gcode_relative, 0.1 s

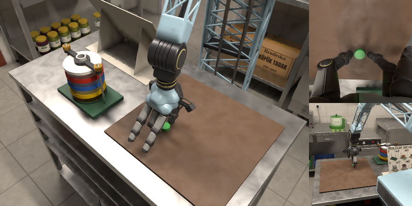R 806 90 40, 0 0 -100, 98 -18 0, 40, tips 0 -33 175, 30 122 159, 0 30 178, -30 124 158. Base. Camera 1326 393 718, -60 -40 -69, -55 84 -1

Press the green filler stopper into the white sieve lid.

G91 G1 X0.2 Y-0.2 Z-1.0 A0.0 B0.0 C0.0 S42.0
